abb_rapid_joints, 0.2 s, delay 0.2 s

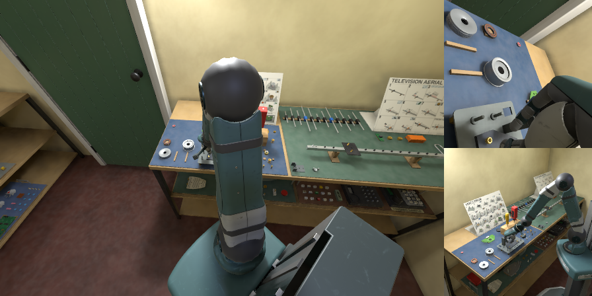R joints 29 16 136 -11 -19, 454 -212 85, -4 -20 -98, 97 -24 1, 5, tips 15 32 124, 16 62 125, 6 42 71. Torso joints 571. Base. Head -43 49. Camera -3 120 735, 49 -45 -75, -68 -73 0
MoveAbsJ [28.7,15.7,136.2,-11.3,-19.0], vmax, fine, tool0;
g_MoveTo 4.6;
Set_thumb [15.0,32.4,124.0];
Set_index [15.6,61.9,125.0];
Set_middle [6.4,42.2,71.3];
Set_torso [571.5];
Set_base [0.0,0.0,0.0];
Set_head [-42.9,48.5];

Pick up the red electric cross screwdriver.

MoveAbsJ [28.7,11.7,135.7,-6.8,-19.0], vmax, fine, tool0;
g_MoveTo 5.0;
Set_thumb [15.0,31.8,124.0];
Set_index [15.5,61.5,124.9];
Set_middle [6.4,42.7,73.4];
Set_base [0.2,0.0,0.0];
